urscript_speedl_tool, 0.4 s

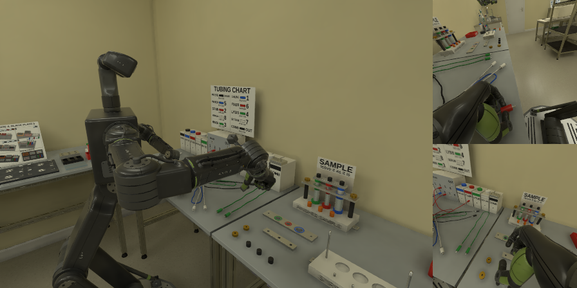R 114 375 734, -28 90 35, 78 0 62, 17, tips 17 25 106, 17 69 108, 7 44 74, -10 41 66, -21 39 60. L -221 594 1089, -26 90 -35, -81 0 59, 1, tips 17 -34 106, 18 -57 108, 7 -43 69, -10 -40 61, -21 -40 55. Base. Camera 1445, 0 28 96, 100 1 0

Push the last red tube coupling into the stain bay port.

speedl(in_tool([0.000, 0.000, 0.000, 0.00, 0.00, 0.00]), a=5) # right
rq_move(210) # right
set_thumb([0.000, 0.000, 0.000]) # right
set_index([0.000, 0.000, 0.000]) # right
set_middle([0.000, 0.000, 0.000]) # right
set_ring([0.000, 0.000, 0.000]) # right
set_little([0.000, 0.000, 0.000]) # right
speedl(in_tool([-0.002, 0.064, -0.155, 0.06, 0.00, -0.21]), a=5) # left
rq_move(255) # left
set_thumb([0.000, -0.005, -0.005]) # left
set_index([0.002, 0.005, -0.005]) # left
set_middle([0.000, 0.000, -0.009]) # left
set_ring([0.000, -0.002, -0.005]) # left
set_little([-0.001, -0.003, -0.005]) # left
set_base([0.000, 0.000, 0.000])
